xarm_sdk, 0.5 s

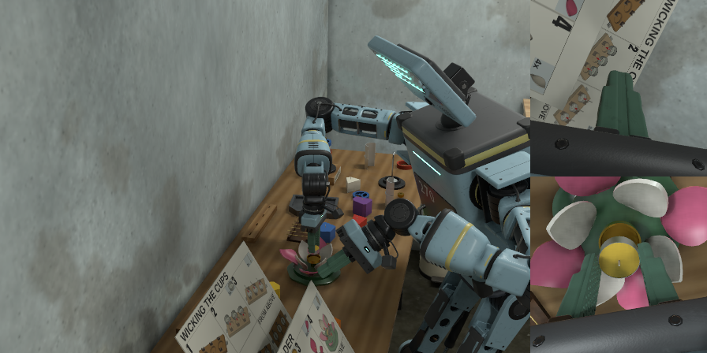R 403 -184 98, 0 2 -100, 56 83 1, 36. L 531 333 341, 82 -8 -57, 57 -4 82, 0. Base. Camera 889 1475 1096, -18 -90 -40, -98 21 -2
right.set_servo_cartesian([402.9, -183.9, 98.4, 179.2, -0.6, 145.8])
right.set_gripper_position(277)
left.set_servo_cartesian([531.0, 332.9, 341.2, 124.5, 0.4, 85.1])
left.set_gripper_position(0)
base.move(0.0, 0.0, 0.0)

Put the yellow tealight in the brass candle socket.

right.set_servo_cartesian([402.9, -182.6, 85.4, 179.5, -0.6, 145.6])
right.set_gripper_position(0)
left.set_servo_cartesian([531.0, 332.8, 341.1, 124.5, 0.4, 85.1])
